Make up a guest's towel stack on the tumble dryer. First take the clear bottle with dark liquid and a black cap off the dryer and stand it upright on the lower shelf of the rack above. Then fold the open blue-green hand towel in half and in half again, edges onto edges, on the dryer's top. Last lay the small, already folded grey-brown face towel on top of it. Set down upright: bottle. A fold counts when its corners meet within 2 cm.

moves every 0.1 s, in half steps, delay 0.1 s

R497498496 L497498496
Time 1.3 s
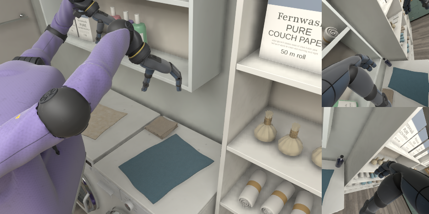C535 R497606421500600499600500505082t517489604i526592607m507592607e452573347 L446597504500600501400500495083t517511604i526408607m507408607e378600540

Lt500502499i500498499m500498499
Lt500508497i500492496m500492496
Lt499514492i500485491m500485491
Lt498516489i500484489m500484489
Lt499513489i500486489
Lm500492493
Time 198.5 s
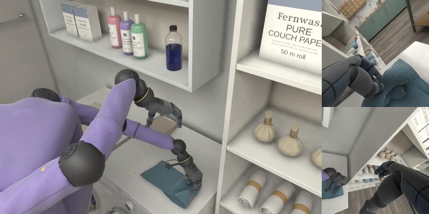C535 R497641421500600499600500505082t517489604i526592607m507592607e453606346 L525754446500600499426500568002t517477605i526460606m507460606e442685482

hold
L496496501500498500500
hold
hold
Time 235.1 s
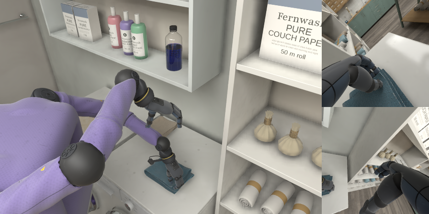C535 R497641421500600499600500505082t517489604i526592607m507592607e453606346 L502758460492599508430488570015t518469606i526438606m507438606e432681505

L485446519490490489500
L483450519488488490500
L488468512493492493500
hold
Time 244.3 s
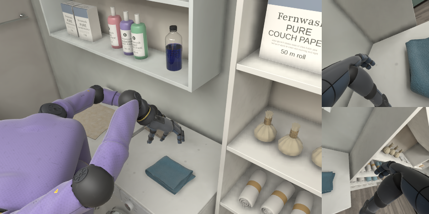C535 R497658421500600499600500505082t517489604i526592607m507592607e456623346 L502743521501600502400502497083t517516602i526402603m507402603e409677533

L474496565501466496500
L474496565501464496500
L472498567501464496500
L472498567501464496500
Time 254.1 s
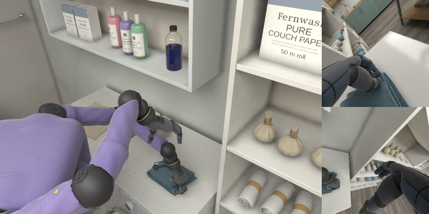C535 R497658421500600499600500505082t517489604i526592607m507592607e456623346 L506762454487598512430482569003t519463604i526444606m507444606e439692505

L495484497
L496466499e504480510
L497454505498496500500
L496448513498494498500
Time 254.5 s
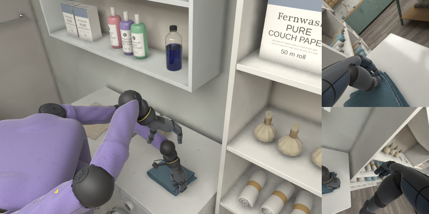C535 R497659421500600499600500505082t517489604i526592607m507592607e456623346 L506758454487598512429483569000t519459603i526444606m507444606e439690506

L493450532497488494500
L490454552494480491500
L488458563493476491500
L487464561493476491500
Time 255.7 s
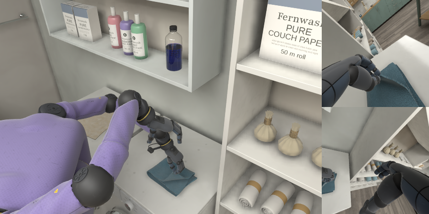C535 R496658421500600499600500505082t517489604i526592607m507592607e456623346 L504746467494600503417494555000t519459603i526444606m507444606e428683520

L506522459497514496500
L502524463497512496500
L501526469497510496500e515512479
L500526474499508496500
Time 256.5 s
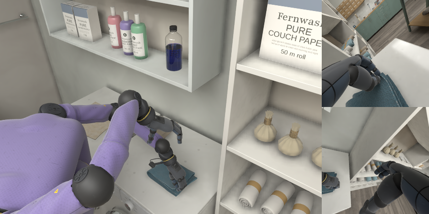C535 R497658421500600499600500505082t517489604i526592607m507592607e456623346 L506758453499600500427500568000t519459603i526444606m507444606e434691511

L499500494500502498500
hold
L498496498500500500500
Lt498516503i500498500m500498500
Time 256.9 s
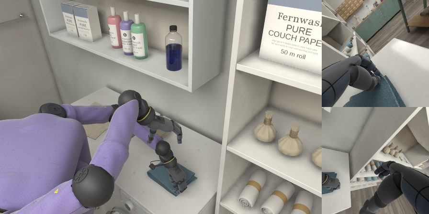C535 R497658421500600499600500505082t517489604i526592607m507592607e456623346 L507760452500600500428500570000t519459603i526444606m507444606e434692510

Lt497536502i500486500m500488500
L498494498t497533502
L499490496t499519500i500490500
L499488496t500508500i500497500
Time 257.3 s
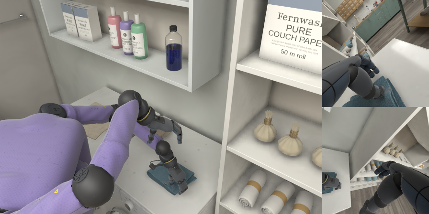C535 R497658421500600499600500505082t517489604i526592607m507592607e456623346 L507759452500600500428500570039t516487605i526433607m507433607e435692510

L499488496t500499500
L500486498
Lt500497500
hold
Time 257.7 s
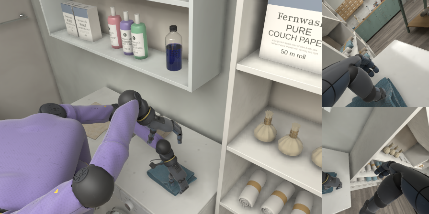C535 R497658421500600499600500505082t517489604i526592607m507592607e456623346 L507757452500600500428500570041t517489605i526432606m507432606e435691510

L497496496
hold
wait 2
L496470501t500512500i500488500m500488500
L495444505500498500500t500515500i500485500m500485500
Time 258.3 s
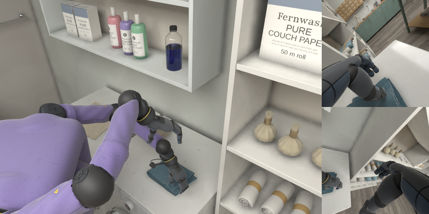C535 R497658421500600499600500505082t517489604i526592607m507592607e456623346 L507756451499600500428500570040t517488605i526432606m507432606e435691510

L492440526500492500500
L488450551502482502500
L485464571502474502500
L487474583500470502500
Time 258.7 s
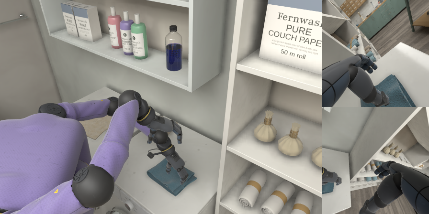C535 R497658421500600499600500505082t517489604i526592607m507592607e456623346 L505745460499600500422499562069t517502605i526417607m507417607e431685517

L486480587501470504500e462476539
L486482587503468504500e461474535
L486482587502468502500
L487482581500470502500
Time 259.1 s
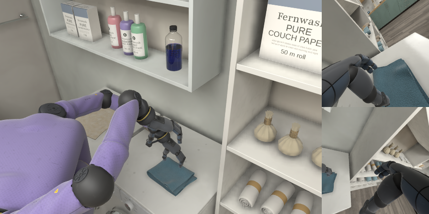C535 R497658421500600499600500505082t517489604i526592607m507592607e456623346 L503741480497600501409497541070t517503605i526417607m507417607e422680526

L491488548500482502500
L496494513
hold
hold
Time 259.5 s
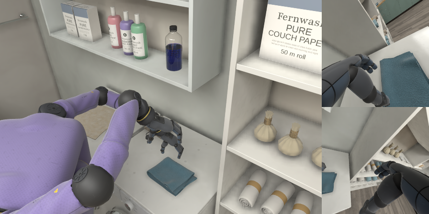C535 R497658421500600499600500505082t517489604i526592607m507592607e456623346 L501739489496600500405496531070t517503605i526417607m507417607e416678530

L491498532502486498500t500505500i500494500m500494500
L482500568501472496500t500513496i500485497m500485497
L478502578501466496500t500513496
L480502576501466496500t500510496
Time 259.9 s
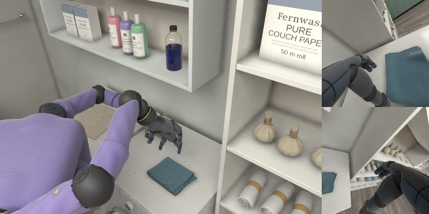C535 R497658421500600499600500505082t517489604i526592607m507592607e456623346 L499740499498600501402498518083t517510604i526408606m507408606e412677532

L482502576501468496500
L482500578501468496500
L480500578501468496500
L480502576503466495500
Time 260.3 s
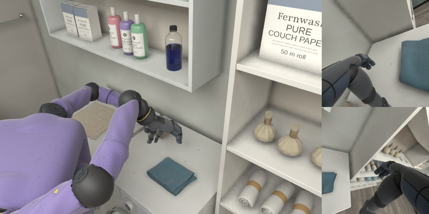C535 R497658421500600499600500505082t517489604i526592607m507592607e456623346 L496741516501600501400501492083t517517601i526402604m507402604e404675535

L482502576503466495500
L482502578501468496500
L480500576501468496500
L480500576501466496500
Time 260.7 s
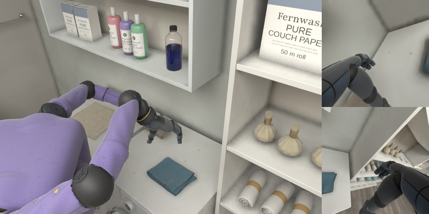C535 R497658421500600499600500505082t517489604i526592607m507592607e456623346 L492742534504600503406505467083t517517601i526402604m507402604e398673537

L482500576501466496500
L482502578503468495500
L480502576503468495500
L480502576501468496500
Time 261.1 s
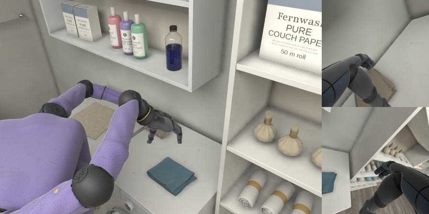C535 R497658421500600499600500505082t517489604i526592607m507592607e456623346 L488743552507600506417509445083t517517601i526402604m507402604e395672538

L482500576501466496500e506498499
L483500570501468496500
L488498542501482496500
L494498511
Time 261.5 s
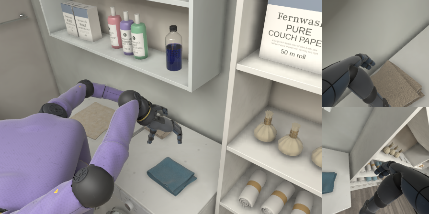C535 R497658421500600499600500505082t517489604i526592607m507592607e456623346 L484743568508599508433511427083t517517601i526402604m507402604e396672538

hold
hold
L500496498
hold
L497514496
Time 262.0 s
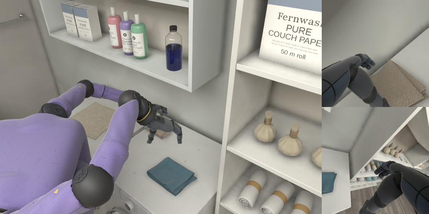C535 R497658421500600499600500505082t517489604i526592607m507592607e456623346 L484743568509599508433512427083t517517601i526402604m507402604e396672538

L495546495
L495564495
L497560496500498500500
L497548496
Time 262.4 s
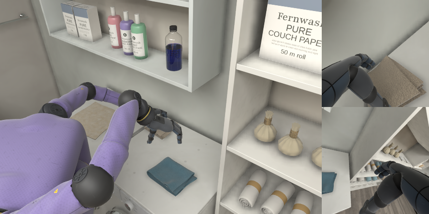C535 R497658421500600499600500505082t517489604i526592607m507592607e456623346 L484752568509599508433512427083t517517601i526402604m507402604e398676537

L495534495
L495526497
L498524498
L500516498
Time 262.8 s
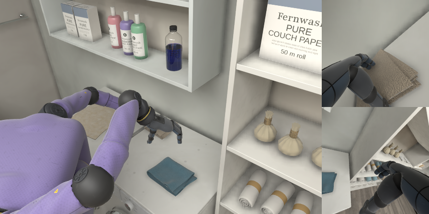C535 R497658421500600499600500505082t517489604i526592607m507592607e456623346 L484762568508599508434512426083t517517601i526402604m507402604e401681535

L498506498
hold
hold
Lt500493503i500505503m500505503
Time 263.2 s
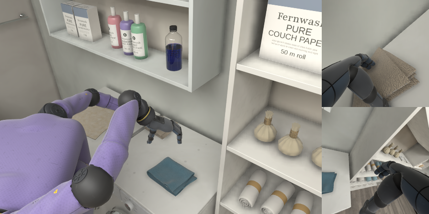C535 R496658421500600499600500505082t517489604i526592607m507592607e456623346 L484764568509599509434513426083t517518601i526402603m507402603e402682534

L497502496
Li500506503m500506503
Lt500494503i500507502m500507502
Li500508501m500508501
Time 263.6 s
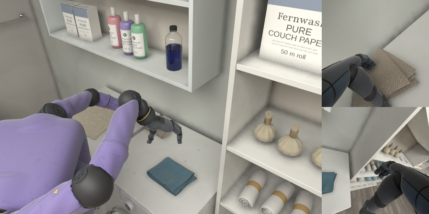C535 R497658421500600499600500505082t517489604i526592607m507592607e456623346 L484763568509599509434513426083t516513603i526404605m507404605e402682534

Lt500495502
Lt500495502i500505501m500505501
Li500503501m500503501
hold
Li500498500m500498500
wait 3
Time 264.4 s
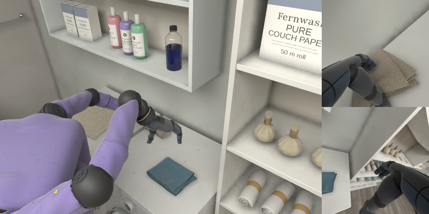C535 R496658421500600499600500505082t517489604i526592607m507592607e456623346 L484763568509599509434513426083t516510605i526405605m507405605e402682534

hold
Lt501501500i500501500m500501500
Lt501488503i500510502m500506501
Lt501474504i500520503m500511502
Lt501463503i500527502m500515503
Lt501463500i500528501m500516502
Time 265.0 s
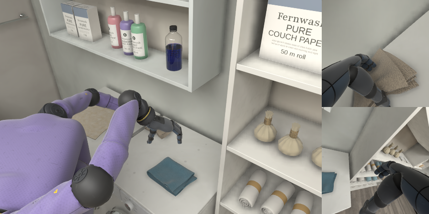C535 R497658421500600499600500505082t517489604i526592607m507592607e456623346 L484763568509599509434513426074t517501607i526412606m507411606e402682534

Lt502471497i500524499m500512501
Lt502481494i500521497m500509499
Lt503473485i500536490m500526495
Lt502478487
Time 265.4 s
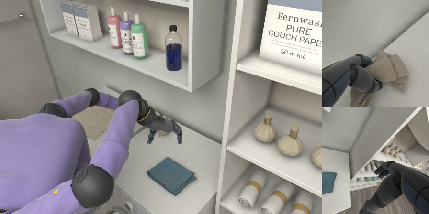C535 R497658421500600499600500505082t517489604i526592607m507592607e456624346 L485763568510599510434514426027t518469605i526426607m507426607e402682534

Lt501483490i500529491m500519496
Lt501485492m500513497
Li500522492m500512497
Lt501483492i500523492m500513497
Lt501482492
Lm500513497
L493512493t502481491i500523491m500514496
hold
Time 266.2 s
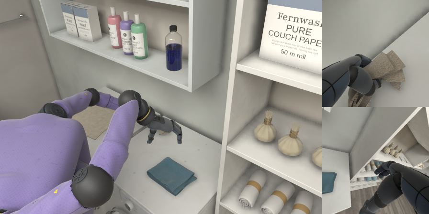C535 R497658421500600499600500505082t517489604i526592607m507592607e456623346 L484762569510599510434514426012t519466602i526438606m507438606e402682534

Li500523491
hold
L490496489
L488464486
L488436486i500523491
L488422486t502480490m500513496
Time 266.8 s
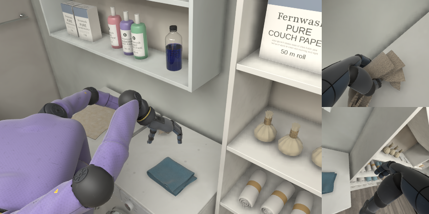C535 R497659421500600499600500505082t517489604i526592607m507592607e456624346 L483759567509599509434513426011t519466602i526440606m507440606e400680535

L494424473
L501434453i500523490m500513496
L510454436500502502500t502479490
L516476423
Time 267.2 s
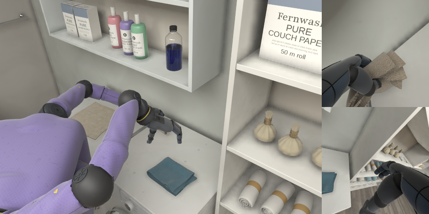C535 R496658421500600499600500505082t517489604i526592607m507592607e456623346 L483744561509599508434512426011t519467602i526440606m507440606e394672538

L522490411500502500500
L522494409t502478490m500513496e531516491
L522494409e537514490
L522494411500502500500e540522486
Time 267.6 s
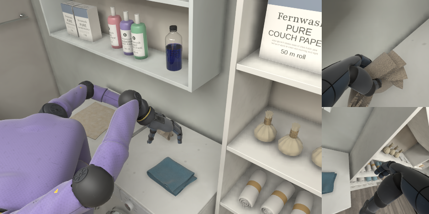C535 R497658421500600499600500505082t517489604i526592607m507592607e456623346 L487742543508599509433512427011t519467603i526440606m507440606e398673537

L522496411e540526484
L520496412
L522496411m500513495
L524494411500502500500
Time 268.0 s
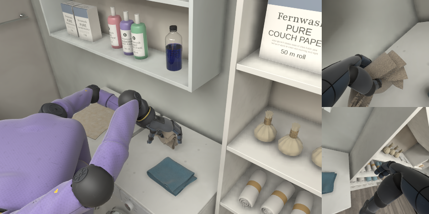C535 R497658421500600499600500505082t517489604i526592607m507592607e456623346 L493741524508599508432512427011t519467603i526441607m507441607e406678534

L522496411
L522496411
L522494411500502500500e557522461
L522494411e556520457
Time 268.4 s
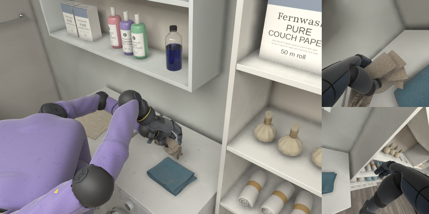C535 R497658421500600499600500505082t517489604i526592607m507592607e456623346 L498741504509599508432512428011t519467603i526441607m507441607e417685527

L522496411e555522453
L522496411e555522449
L515496431500502500500
L507496467
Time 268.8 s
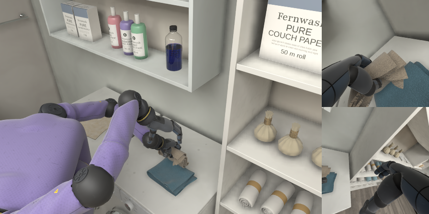C535 R497658421500600499600500505082t517489604i526592607m507592607e456623346 L504741485509599508431512428011t519467603i526441607m507441607e429689517

Lt501477489
hold
hold
hold
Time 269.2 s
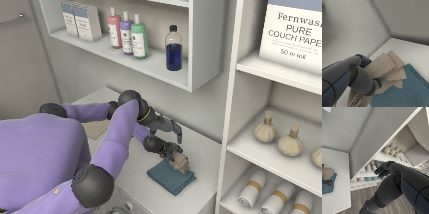C535 R496658421500600499600500505082t517489604i526592607m507592607e456623346 L505740481509599508431512429011t519467603i526441607m507441607e431690515

hold
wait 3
L510502511
L520508521
L520514521
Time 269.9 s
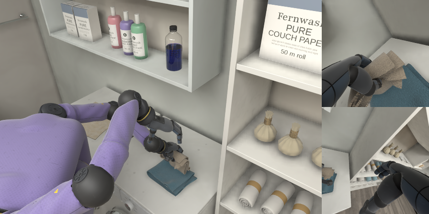C535 R497658421500600499600500505082t517489604i526592607m507592607e456623346 L506741482508599508431512429011t519467603i526441607m507441607e431690515

L512516512
L495516495
L478516479
L471518472
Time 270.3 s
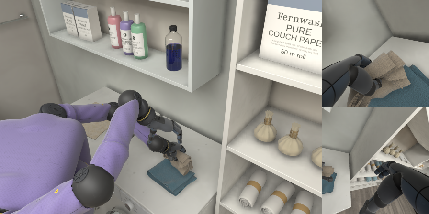C535 R497658421500600499600500505082t517489604i526592607m507592607e456623346 L508745485508599508431511429011t519467603i526441607m507441607e431691514

L473522472
L476524475
L476526477
L478526475i500523490
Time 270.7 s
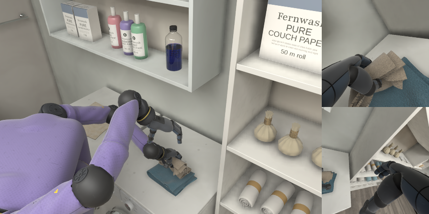C535 R497658421500600499600500505082t517489604i526592607m507592607e456623346 L503750480509599508431512429011t519467603i526441607m507441607e430695513

L478526477e502512488
L486514486
hold
hold
